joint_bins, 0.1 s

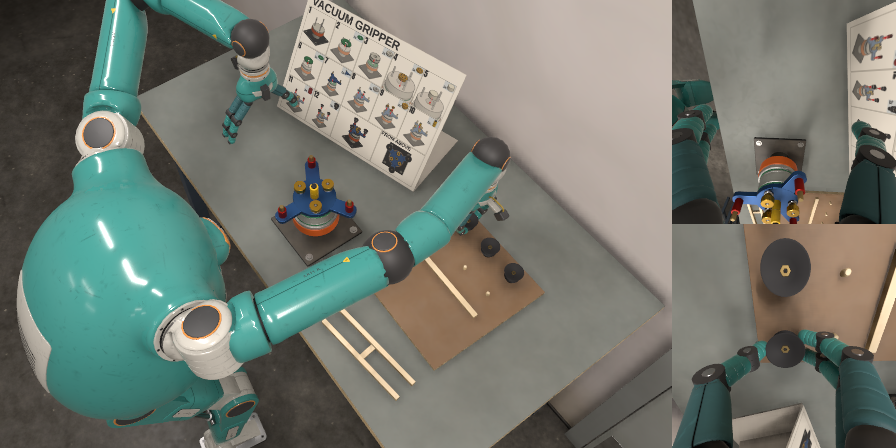R joints 114 35 -88 33 -76 88 16, 683 -175 48, 0 0 -100, -99 -11 0, 32, tips 0 -25 145, 12 23 147, -12 24 147. L joints 126 85 -81 125 -65 91 72, 384 218 164, -1 0 -100, 100 9 -1, 126, tips 0 84 140, 12 -83 141, -12 -83 141. Torso joints 416. Base. Camera 63 -672 1284, 25 44 -86, 87 -50 0

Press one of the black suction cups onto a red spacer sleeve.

130 131 128 135 128 129 132 35 128 128 128 128 128 128 128 128 128 128 128 128 128 128 128 128 255 128 128 128 128 128 128 128 128 128 128 128 128 128
